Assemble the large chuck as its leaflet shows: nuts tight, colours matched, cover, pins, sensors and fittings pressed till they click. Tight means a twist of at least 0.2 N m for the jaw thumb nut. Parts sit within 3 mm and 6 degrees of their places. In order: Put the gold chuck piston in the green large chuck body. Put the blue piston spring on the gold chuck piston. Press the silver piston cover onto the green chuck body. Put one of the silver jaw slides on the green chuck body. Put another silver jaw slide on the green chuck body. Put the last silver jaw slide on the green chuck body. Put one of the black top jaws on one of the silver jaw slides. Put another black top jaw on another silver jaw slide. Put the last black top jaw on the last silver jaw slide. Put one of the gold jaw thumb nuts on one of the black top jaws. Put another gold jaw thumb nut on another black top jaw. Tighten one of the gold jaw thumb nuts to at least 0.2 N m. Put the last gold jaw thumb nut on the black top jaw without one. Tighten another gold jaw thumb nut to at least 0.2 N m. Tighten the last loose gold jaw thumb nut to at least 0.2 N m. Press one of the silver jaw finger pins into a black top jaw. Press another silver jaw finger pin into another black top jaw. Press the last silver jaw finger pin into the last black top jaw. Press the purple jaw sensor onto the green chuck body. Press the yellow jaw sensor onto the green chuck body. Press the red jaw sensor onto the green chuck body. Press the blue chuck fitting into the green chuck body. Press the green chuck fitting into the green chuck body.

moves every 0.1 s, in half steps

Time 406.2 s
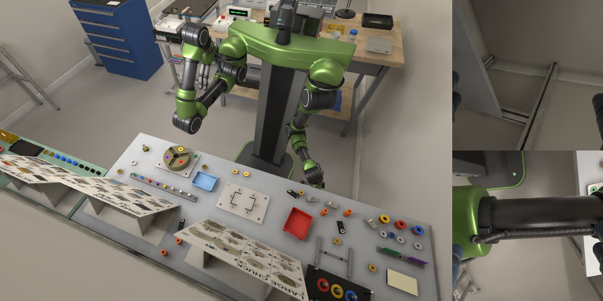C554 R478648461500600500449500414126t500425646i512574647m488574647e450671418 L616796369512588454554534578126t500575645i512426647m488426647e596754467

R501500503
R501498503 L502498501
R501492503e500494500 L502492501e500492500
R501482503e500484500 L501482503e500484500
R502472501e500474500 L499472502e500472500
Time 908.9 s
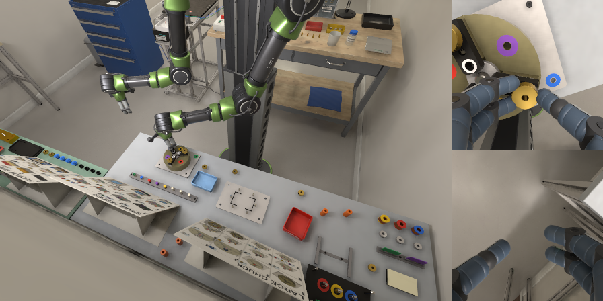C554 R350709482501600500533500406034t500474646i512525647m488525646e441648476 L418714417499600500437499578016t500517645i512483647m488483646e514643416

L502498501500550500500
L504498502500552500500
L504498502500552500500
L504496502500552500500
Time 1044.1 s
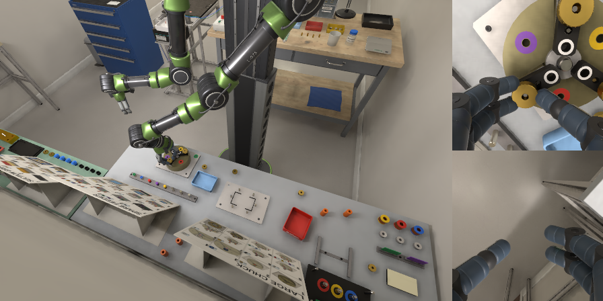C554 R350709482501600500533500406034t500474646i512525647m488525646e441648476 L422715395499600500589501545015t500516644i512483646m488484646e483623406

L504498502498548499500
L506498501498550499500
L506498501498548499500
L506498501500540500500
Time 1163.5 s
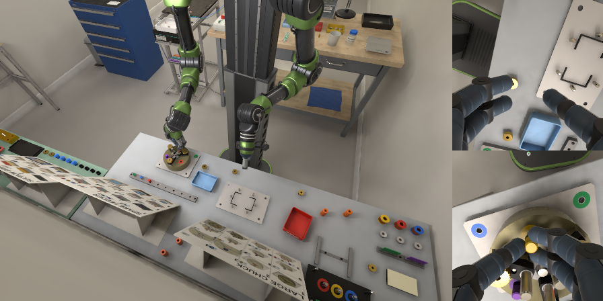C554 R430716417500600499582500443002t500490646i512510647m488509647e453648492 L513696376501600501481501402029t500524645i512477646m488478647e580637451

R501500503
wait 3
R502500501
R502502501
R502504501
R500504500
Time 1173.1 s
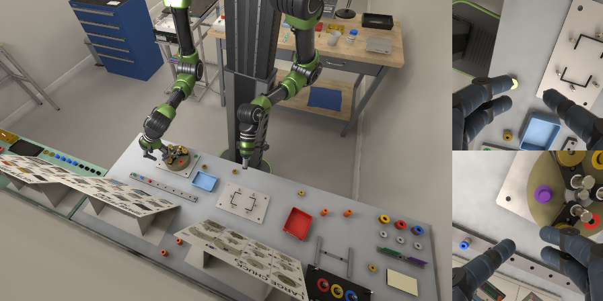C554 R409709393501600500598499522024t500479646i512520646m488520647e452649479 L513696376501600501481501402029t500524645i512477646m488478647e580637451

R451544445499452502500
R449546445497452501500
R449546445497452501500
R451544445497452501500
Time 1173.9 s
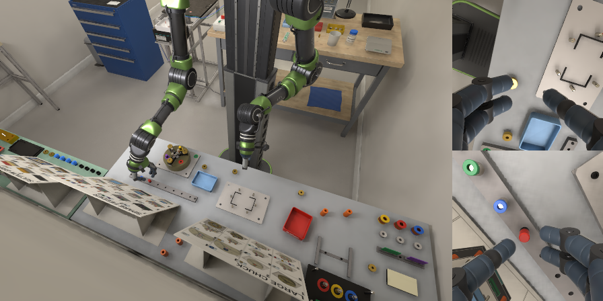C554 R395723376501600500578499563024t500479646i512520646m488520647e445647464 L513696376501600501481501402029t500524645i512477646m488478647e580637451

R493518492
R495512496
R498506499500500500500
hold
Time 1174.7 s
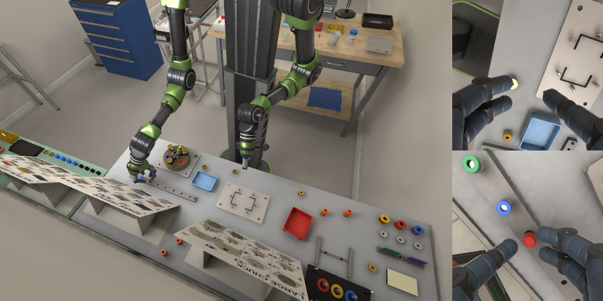C554 R394726375501600500578499563019t500482645i512518646m488518647e444647462 L513696376501600501481501402029t500524645i512477646m488478647e580637451

R500514500t500503499i500499500
R500516500t500506498i500496499m500496499
R502514501t500499500i500499500m500499500
R500510500
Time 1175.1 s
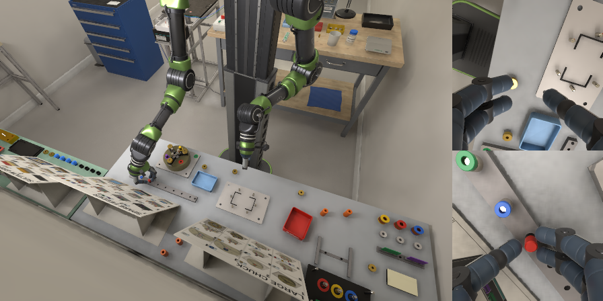C554 R394729375501600500578499563014t500485645i512516646m488516646e443647461 L513696376501600501481501402029t500524645i512477646m488478647e580637451

R501504503
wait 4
Rt500501500m500499500
Rt500504499i500498500m500497499
Rt500501500i500499500m500499500
Rt500503499i500498499m500497499
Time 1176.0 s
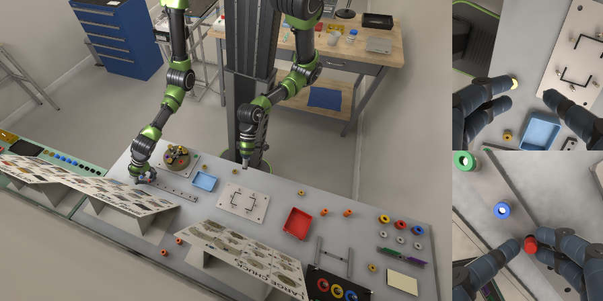C554 R394729375501600500578499563012t500485645i512515646m488514646e443647460 L513696376501600501481501402029t500524645i512477646m488478647e580637451

Rt500500501i500500501m500500501
Rt500503499i500498499m500498499
Rt500504501i500496501m500496501
hold
Rt500504501i500496501m500496501
Rt500505500i500495500m500494500
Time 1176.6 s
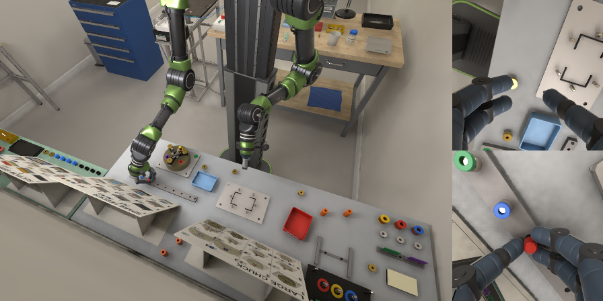C554 R394729375501600500578499563005t500489646i512511647m488511647e443647460 L513696376501600501481501402029t500524645i512477646m488478647e580637451

Rt500500499i500494499m500499499
Ri500494499
Rt500505498i500498499m500495498
Rt500507498
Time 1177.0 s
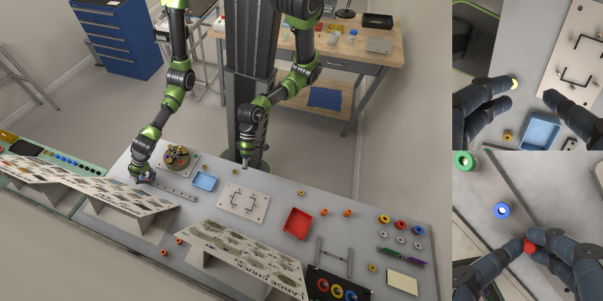C554 R394729375501600500578499563003t500488646i512508647m488510647e443647460 L513696376501600501481501402029t500524645i512477646m488478647e580637451

hold
Ri500498499
R500496500i500497499
R499492502
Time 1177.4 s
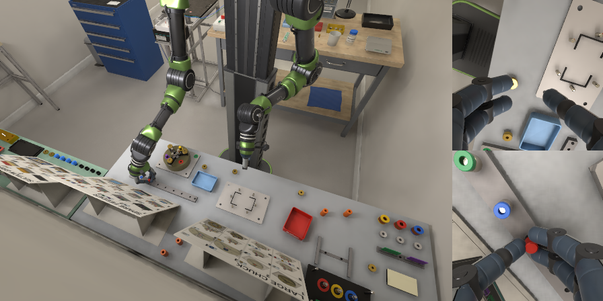C554 R394729375501600500578499563002t500490645i512509647m488510647e443647460 L513696376501600501481501402029t500524645i512477646m488478647e580637451

R499486502
R501482503
R501480503
R502472501
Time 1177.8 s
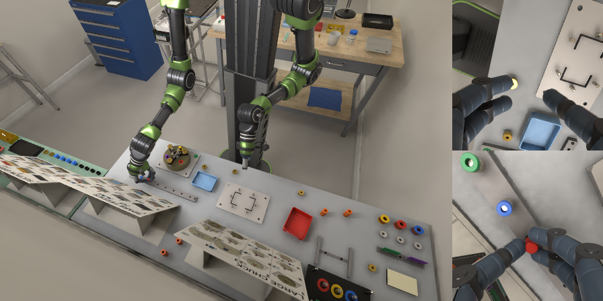C554 R394726375501600500578499563002t500490645i512509647m488510647e444647461 L513696376501600501481501402029t500524645i512477646m488478647e580637451

R505466504
R514458509500498500500
R524454516499496502500
R531450519501494503500
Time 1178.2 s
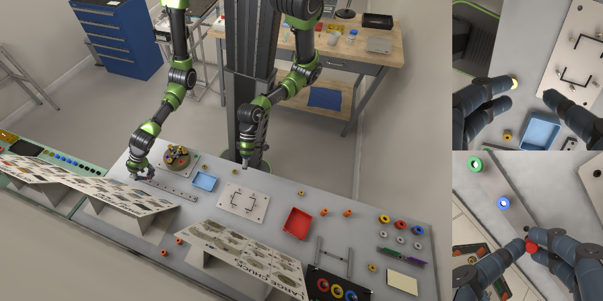C554 R396720376501600500577500564002t500490645i512509647m488510647e445647464 L513696376501600501481501402029t500524645i512477646m488478647e580637451

R534450521501492503500
R542454522502492501500
R552462529501490498500
R560466533501488498500
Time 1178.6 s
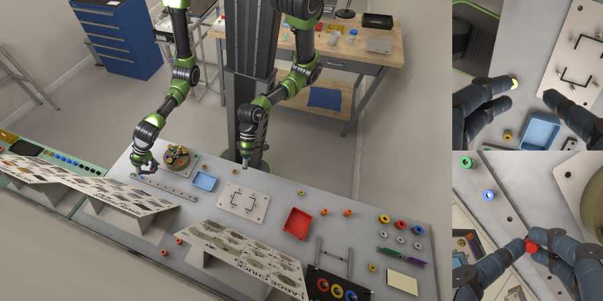C554 R402713380500600500574500567002t500490645i512509647m488510647e449648471 L513696376501600501481501402029t500524645i512477646m488478647e580637451

R562468536501488498500m500494498
R564468537501488498500
R562470536501488498500
R561478536501488498500
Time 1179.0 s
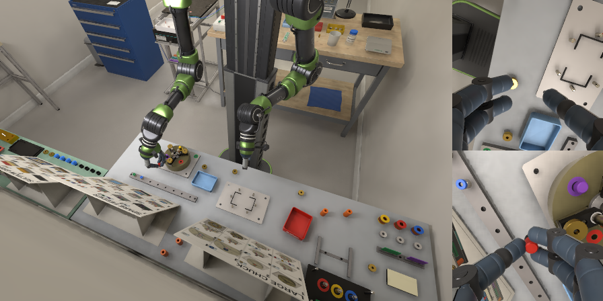C554 R413708385500600500569500572002t500490645i512509647m488510647e452649480 L513696376501600501481501402029t500524645i512477646m488478647e580637451

R559488535500488500500
R557494534500488500500
R557498534501488498500
R558500532501488498500
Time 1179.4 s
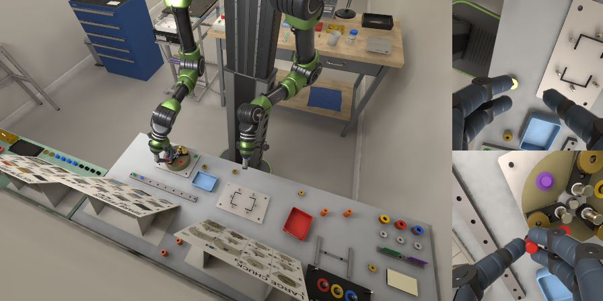C554 R422706391500600501564499577002t500490645i512509647m488510647e454648488 L513696376501600501481501402029t500524645i512477646m488478647e580637451

R556502531501488498500
R551514529500490500500
R542528524500492500500
R527538517
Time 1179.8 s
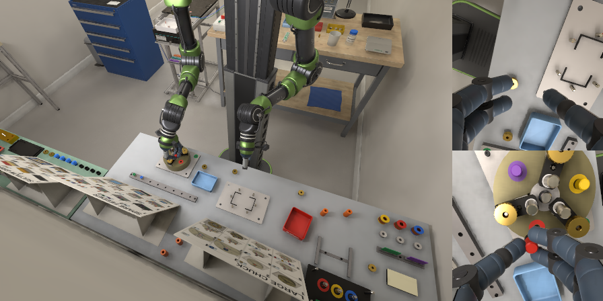C554 R431708396500600501559499580002t500490645i512509647m488510647e454647494 L513696376501600501481501402029t500524645i512477646m488478647e580637451

R514538509
R505526504
hold
R500504500
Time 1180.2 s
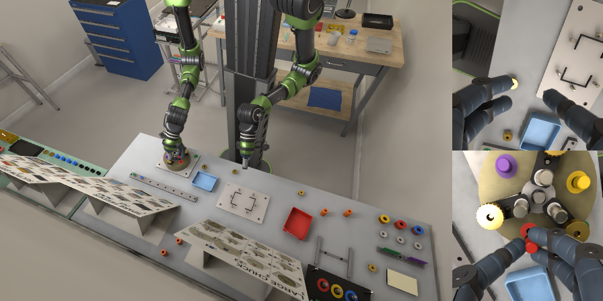C554 R432713397500600501559499581002t500490645i512509647m488510647e454647495 L513696376501600501481501402029t500524645i512477646m488478647e580637451

hold
hold
hold
R500504500
R500508500
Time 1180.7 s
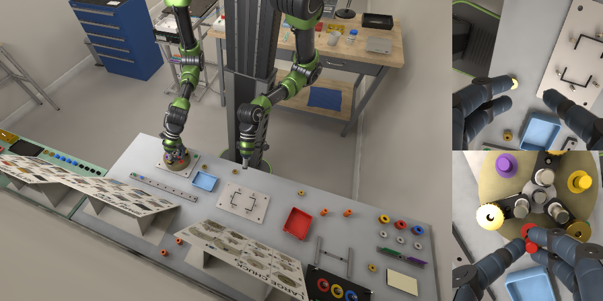C554 R432713397500600501559499581002t500490645i512509647m488510647e454647495 L513696376501600501481501402029t500524645i512477646m488478647e580637451

R500512500
R501512503
R501512503
R501510503
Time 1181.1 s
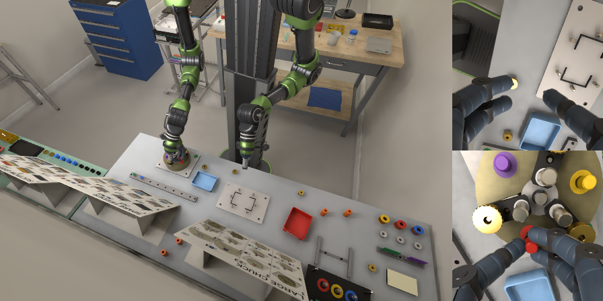C554 R432715397500600501559499581002t500490645i512509647m488510647e454647495 L513696376501600501481501402029t500524645i512477646m488478647e580637451

hold
R500504500
hold
hold
hold
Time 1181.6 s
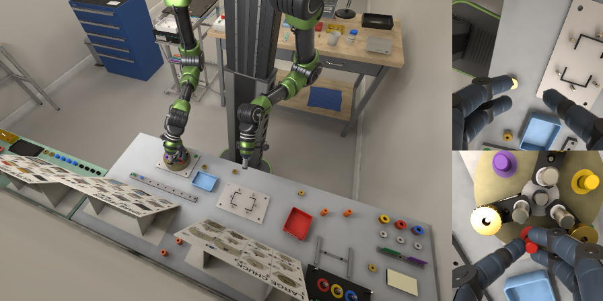C554 R432716396500600501559499581002t500490645i512509647m488510647e454647495 L513696376501600501481501402029t500524645i512477646m488478647e580637451

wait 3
R501502503
R501504503
hold
R500504500
R500504500
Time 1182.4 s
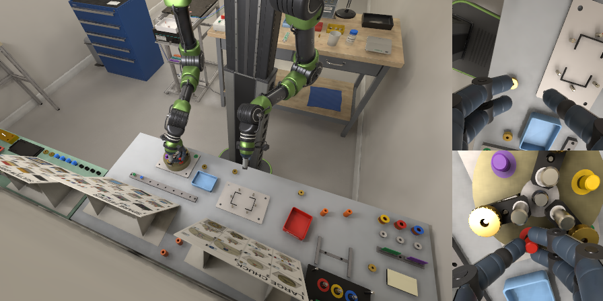C554 R433717397500600501559499581002t500490645i512509647m488510647e454647495 L513696376501600501481501402029t500524645i512477646m488478647e580637451

R500504500
R500504500
hold
R499502502
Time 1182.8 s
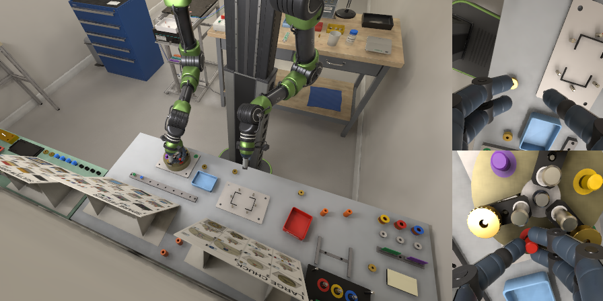C554 R433718396500600501559499581002t500490645i512509647m488510647e454647495 L513696376501600501481501402029t500524645i512477646m488478647e580637451

hold
hold
hold
hold
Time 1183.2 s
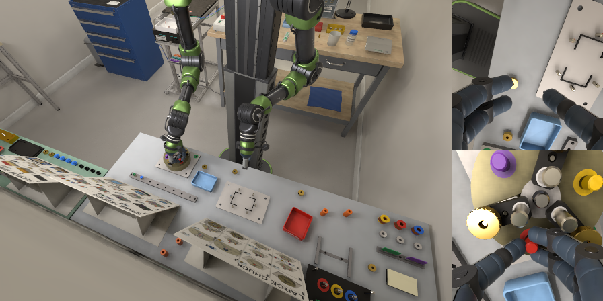C554 R432718397500600501559499581002t500490645i512509647m488509647e454647495 L513696376501600501481501402029t500524645i512477646m488478647e580637451

Rm500496498
Rt500501499i500500499m500499499
Rt500497500i500503499m500502499
Rt500496500i500503500m500503500
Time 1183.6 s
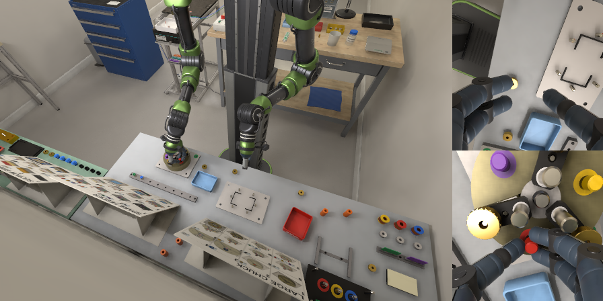C554 R432718397500600501559499581005t500489645i512511646m488511647e454647495 L513696376501600501481501402029t500524645i512477646m488478647e580637451

Rt500496500i500503500
Rt500498500i500503500m500502500
R502498501i500502500
R502494501m500501499
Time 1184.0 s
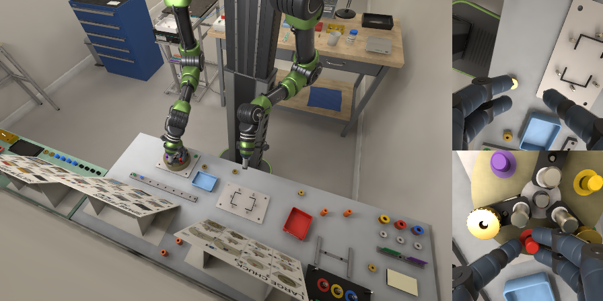C554 R432718397500600501559499581010t500486645i512513646m488513647e454647495 L513696376501600501481501402029t500524645i512477646m488478647e580637451

R502490501i500502501m500501500
R500486500
R500482500i500501500
R499480502i500499500
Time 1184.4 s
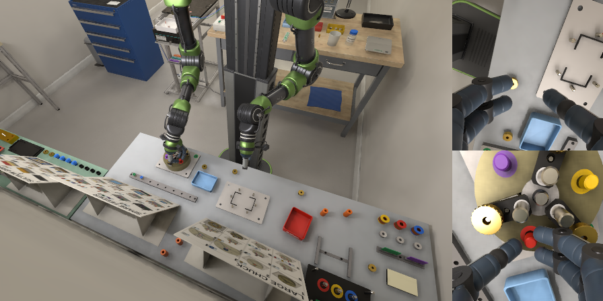C554 R432716396500600501559499581011t500486645i512514647m488514647e454647495 L513696376501600501481501402029t500524645i512477646m488478647e580637451

R501482503
hold
hold
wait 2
R501500503t500505500i500494500m500495500
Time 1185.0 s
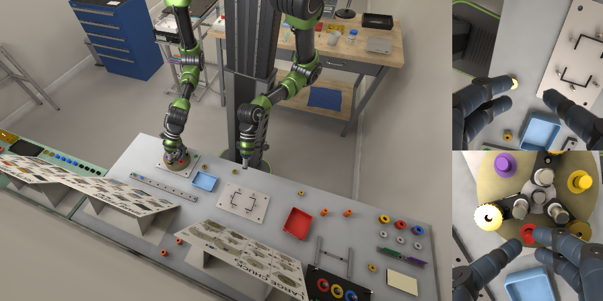C554 R433714397500600501559499581010t500486645i512513647m488514647e454647495 L513696376501600501481501402029t500524645i512477646m488478647e580637451

R503502504
R504502506t500505500i500494500m500495500
R505502504t500505500i500494500m500494500
Rt500503500i500498500m500497500
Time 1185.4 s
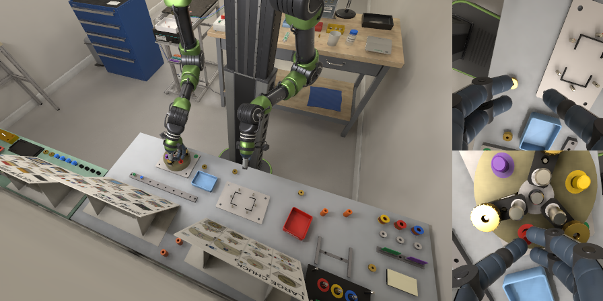C554 R433714397500600501559499581000t500492645i512507647m488508647e454647496 L513696376501600501481501402029t500524645i512477646m488478647e580637451

R501500503t500504498i500496498m500497498
R501500503t500507497i500494497m500494497
Rt500508496i500492497m500493497
hold
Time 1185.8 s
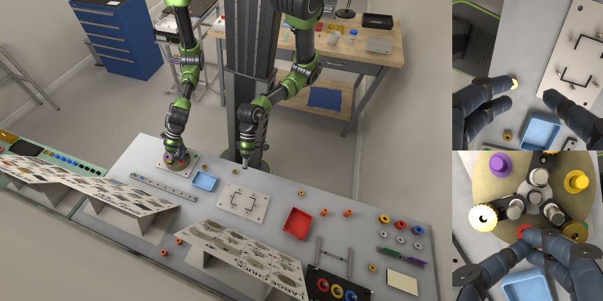C554 R433714397500600501559499581000t500496644i512503646m488504645e454647496 L513696376501600501481501402029t500524645i512477646m488478647e580637451

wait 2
R500500500
R500502500
R500504500
hold
R499504502
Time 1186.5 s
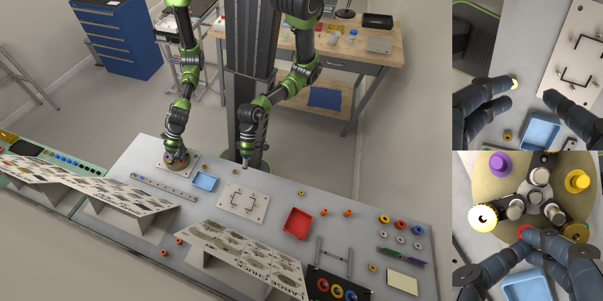C554 R433715397500600501559499581000t500496644i512503646m488504645e454647496 L513696376501600501481501402029t500524645i512477646m488478647e580637451

R499504502
R499504502
R502504501
hold
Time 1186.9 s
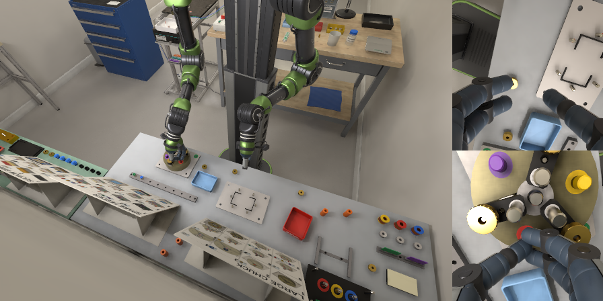C554 R433715397500600501559499581000t500496644i512503646m488504645e454647496 L513696376501600501481501402029t500524645i512477646m488478647e580637451

hold
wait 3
R500504500
R500508500
R500510500
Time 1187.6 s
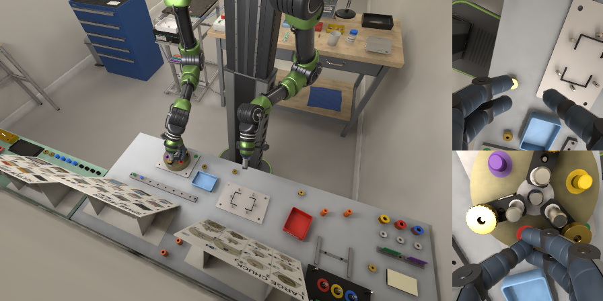C554 R433716397500600501559499581000t500497643i512503646m488504645e454647496 L513696376501600501481501402029t500524645i512477646m488478647e580637451

R500510500
R499512502
hold
hold
R501512503t500504499
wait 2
R501514503
hold
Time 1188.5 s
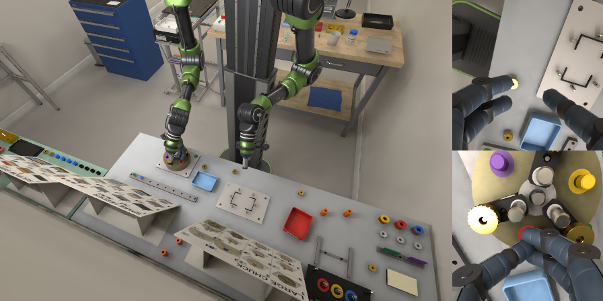C554 R433716397500600500559500581000t500498642i512503646m488504646e454647496 L513696377501600501481501402029t500524645i512477646m488478647e580637451

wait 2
R499496502
R501490503
R500480500
R497474496
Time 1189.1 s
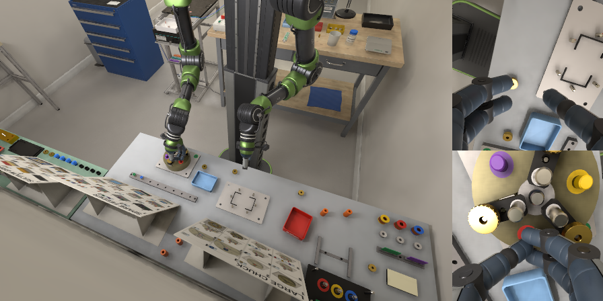C554 R433715397500600501559499581000t500497644i512503646m488504645e454647496 L513696376501600501481501402029t500524645i512477646m488478647e580637451

R497470496
R494468495
R479466492500506500500t500500499i500500498m500501499
R459468489500510500500t500490501i500510500m500510501
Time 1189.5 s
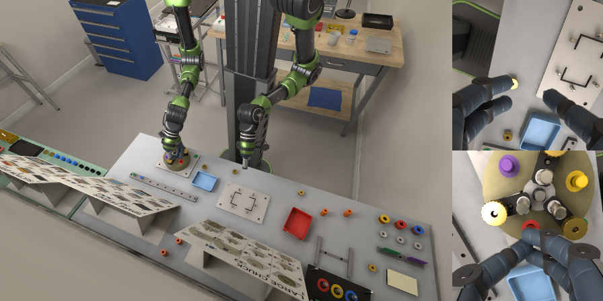C554 R432710396500600501559499581000t500496644i512503646m488504645e454647495 L513696376501600501481501402029t500524645i512477646m488478647e580637451

R441478485500514500500t500483502i500513500m500514501
R430492480500514500500t500484502i500514501m500514501
R425500475500514500500i500510501
R425504475500514500500
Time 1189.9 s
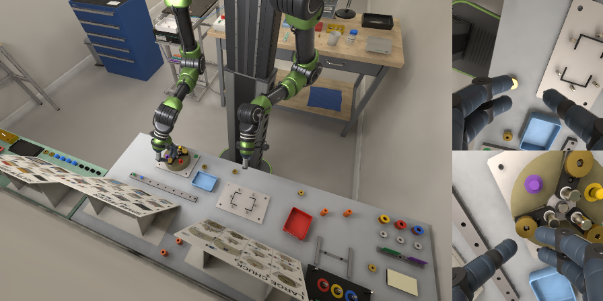C554 R421707393501600501565499576020t500480645i512517646m488518646e455648489 L513696376501600501481501402029t500524645i512477646m488478647e580637451

R425502475500514500500i500503500
R427504476500514500500
R429514477499514502500
R432526476499512502500
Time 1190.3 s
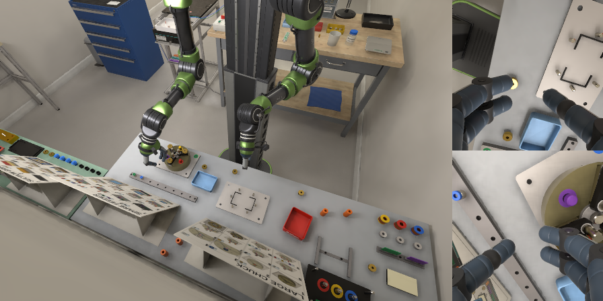C554 R409708389501600501571498570024t500479645i512520646m488520646e453649481 L513696376501600501481501402029t500524645i512477646m488478647e580637451

R433534477499512502500
R433538479499510502500
R434538480500510500500
R434538480500510500500
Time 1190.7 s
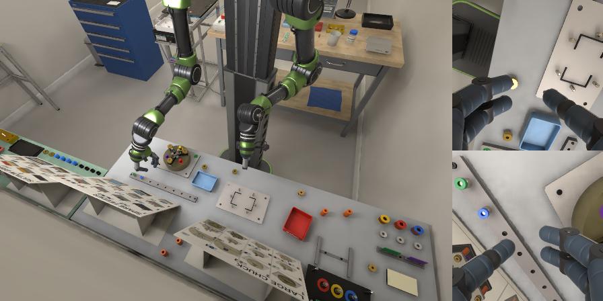C554 R398715385501600501575498566024t500479645i512520646m488520646e449649472 L513696376501600501481501402029t500524645i512477646m488478647e580637451

R434538480499512502500
R436538481499510502500
R450532485499508502500
R467526491
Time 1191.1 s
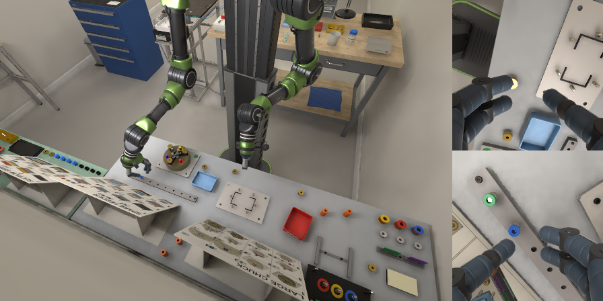C554 R387721381501600501579498561024t500479645i512520646m488520646e444647464 L513696376501600501481501402029t500524645i512477646m488478647e580637451

R480522495
R488518497
R493512497
hold
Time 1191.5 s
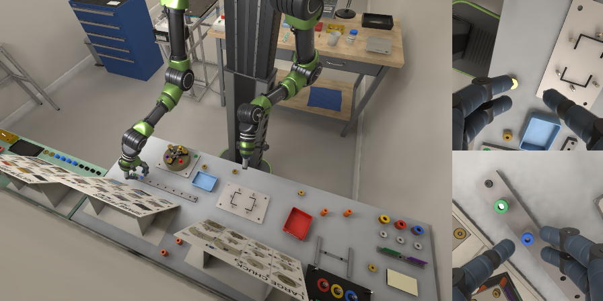C554 R384725380501600501580499560024t500479645i512520646m488520646e442647462 L513696376501600501481501402029t500524645i512477646m488478647e580637451

hold
hold
R501498503
hold
hold
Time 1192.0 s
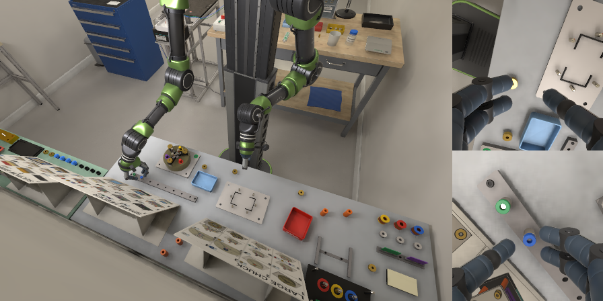C554 R384725380501600501580499560024t500479645i512520646m488520646e442647461 L513696376501600501481501402029t500524645i512477646m488478647e580637451

hold
R501504503t500503500i500497500m500497500
R500510500t500503499i500498500m500499500
R500512500t500503500i500498500m500498500
